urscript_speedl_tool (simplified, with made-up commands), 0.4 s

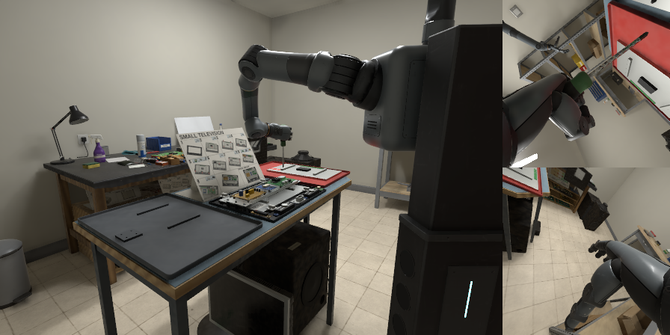R 983 187 1140, 0 100 0, -20 0 98, 96, tips 17 -26 116, 31 121 114, 6 122 115, -20 122 111. L 172 139 1336, 33 11 94, -94 -9 34, 0, tips 23 -35 94, 25 -43 67, 6 -41 69, -13 -37 60. Base. Camera 370, 0 22 98, 100 1 0

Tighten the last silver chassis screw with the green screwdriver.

right: speedl(in_tool([0.000, 0.000, 0.000, 0.00, 0.00, 0.00]), a=5)
right: rq_move(0)
right: set_thumb([0.000, 0.000, 0.000])
right: set_index([0.000, 0.000, 0.000])
right: set_middle([0.000, 0.000, 0.000])
right: set_ring([0.000, 0.000, 0.000])
left: speedl(in_tool([-0.036, 0.007, -0.004, -0.04, 0.01, -0.02]), a=5)
left: rq_move(255)
left: set_thumb([0.000, 0.000, 0.000])
left: set_index([0.000, 0.000, 0.000])
left: set_middle([0.000, 0.004, -0.008])
left: set_ring([0.000, 0.000, 0.007])
set_base([0.000, 0.000, 0.000])
